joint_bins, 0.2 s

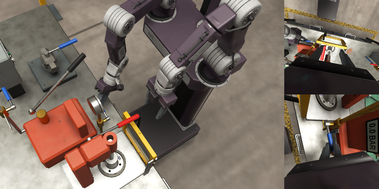R joints -18 71 116 -1 -43 101, 471 -50 990, 54 19 -82, 82 9 57, 15. L joints 1 3 130 0 38 -1, 352 190 1271, 14 0 -99, 0 100 0, 64. Torso joints 928. Camera 704 508 2280, -30 -34 -89, -83 55 7

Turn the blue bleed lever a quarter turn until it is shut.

129 134 122 127 129 143 0 128 128 128 128 128 128 150 128
